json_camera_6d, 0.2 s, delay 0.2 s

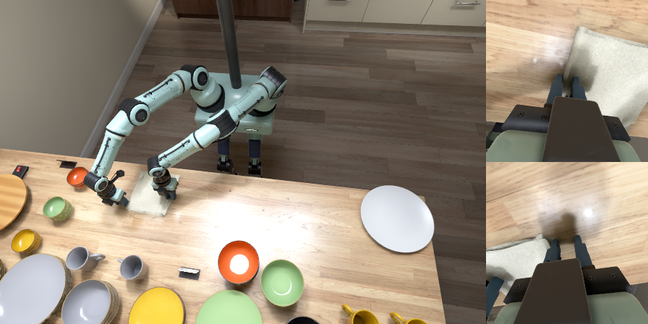R -544 181 1234, 5 48 87, -97 -18 16, 30. L -323 152 1231, 4 60 80, -99 -11 13, 20. Camera 1143, -6 -48 -87
{"right": {"position": [-0.544, 0.181, 1.234], "rotation": [-0.237, 0.856, -0.459, -0.970, -0.184, 0.158], "gripper": 0.030}, "left": {"position": [-0.323, 0.152, 1.231], "rotation": [-0.162, 0.791, -0.590, -0.986, -0.106, 0.129], "gripper": 0.020}}

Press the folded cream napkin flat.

{"right": {"position": [-0.560, 0.168, 1.212], "rotation": [-0.237, 0.857, -0.458, -0.970, -0.180, 0.166], "gripper": 0.030}, "left": {"position": [-0.324, 0.153, 1.232], "rotation": [-0.162, 0.791, -0.590, -0.986, -0.105, 0.130], "gripper": 0.020}}
